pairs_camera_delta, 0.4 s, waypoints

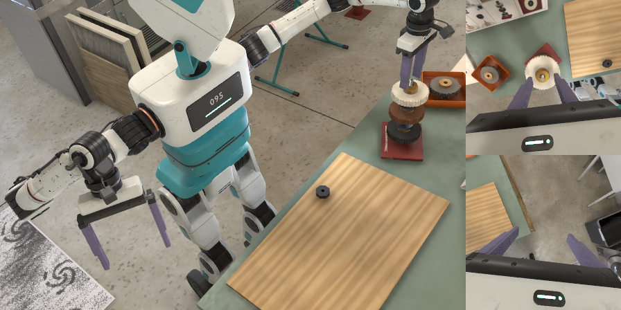R -213 213 991, 25 86 45, -94 33 -11, 128. L 526 -226 1332, 16 67 72, -72 58 -39, 56. Camera 1166, -15 -67 -72

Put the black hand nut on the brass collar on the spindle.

R: position x=+0 y=+0 z=+0 | L: position x=-19 y=-9 z=-25
